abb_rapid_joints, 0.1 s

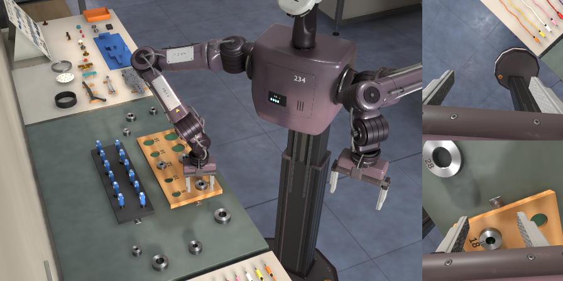R joints 73 67 -107 129 -68 -25 111, 290 -237 52, 0 0 -100, 61 -79 0, 69. L joints 162 47 -147 108 -84 41 129, 427 321 401, 0 0 -100, 0 -100 0, 110. Torso joints 879. Base. Camera 1446 519 1350, -67 -41 -62, -51 86 -1
T_ROB_R: MoveAbsJ [72.9,66.8,-106.6,129.0,-67.7,-25.2,110.7], vmax, fine, tool0;
T_ROB_R: g_MoveTo 69.4;
T_ROB_L: MoveAbsJ [161.6,47.1,-146.6,107.5,-83.9,40.6,129.5], vmax, fine, tool0;
T_ROB_L: g_MoveTo 110.0;
Set_torso [879.0];
Set_base [0.0,0.0,0.0];

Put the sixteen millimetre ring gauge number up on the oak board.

T_ROB_R: MoveAbsJ [74.8,57.9,-104.3,121.3,-70.0,-20.9,109.3], vmax, fine, tool0;
T_ROB_L: MoveAbsJ [161.8,47.2,-146.6,107.8,-84.0,40.6,129.5], vmax, fine, tool0;
Set_base [0.1,0.1,0.0];
